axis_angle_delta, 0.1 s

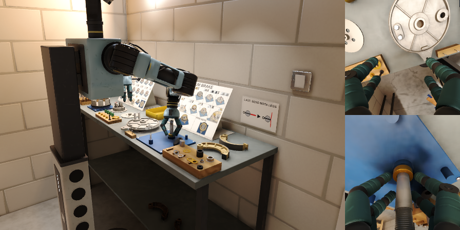R 400 -37 44, -23 -23 -95, 71 -71 0, 37, tips 19 -26 132, 19 28 132, -19 20 130, -19 -19 130. L 318 315 180, -1 0 -100, -31 -95 0, 80, tips 19 47 131, 19 -49 131, -19 -49 131, -19 49 131. Base. Camera -319 -1090 527, 55 79 -29, 82 -57 0

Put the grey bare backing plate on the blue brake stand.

right position: 0.0 0.0 0.0; gripper: 4.2; thumb: 0.0 -0.4 0.0; index: 0.0 0.1 0.0; middle: 0.0 0.7 0.1; ring: 0.0 -0.8 0.1
left position: 2.0 -2.4 -2.6; rotation: -0.02 -0.02 -1.00 22.0; gripper: 5.9; thumb: 0.0 -1.2 0.0; index: 0.0 1.2 0.0; middle: 0.0 1.2 0.0; ring: 0.0 -1.2 0.0
base: 0.0 0.0 0.0
